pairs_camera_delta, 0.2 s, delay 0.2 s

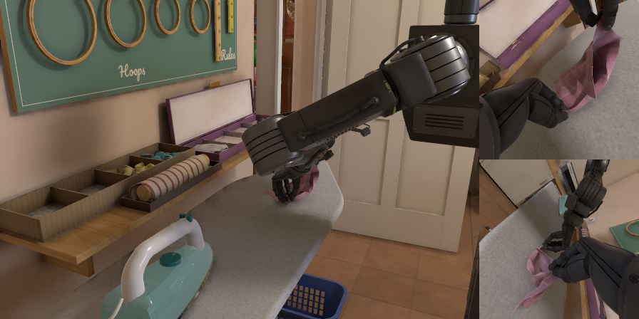R 226 2 1244, -37 83 42, -62 12 -77, 0, tips 11 37 104, 22 40 105, 2 40 106, -10 38 102, -23 40 92. L 143 106 1187, 9 93 37, 62 24 -75, 0, tips 12 -31 104, 17 -41 105, 4 -41 105, -11 -38 103, -23 -40 91. Base. Camera 1366, 0 -95 -30

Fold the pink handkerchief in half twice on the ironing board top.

R: position x=+0 y=+0 z=+0 thumb thumb_x=+4 thumb_y=+18 thumb_z=-8 index index_x=-5 index_y=-9 index_z=-4 middle middle_x=+2 middle_y=-8 middle_z=-4 ring ring_x=+0 ring_y=+1 ring_z=+0 little little_x=+0 little_y=+1 little_z=+0 | L: position x=-5 y=-9 z=+4 rotation rx=+0.0 ry=+0.0 rz=+0.0 grip=+1 thumb thumb_x=+1 thumb_y=-12 thumb_z=-5 index index_x=-1 index_y=+10 index_z=-4 middle middle_x=+0 middle_y=+3 middle_z=-2 ring ring_x=+1 ring_y=+0 ring_z=-1 little little_x=+0 little_y=+0 little_z=+0 | base forward=+0 left=+0 turn_left=+0.0
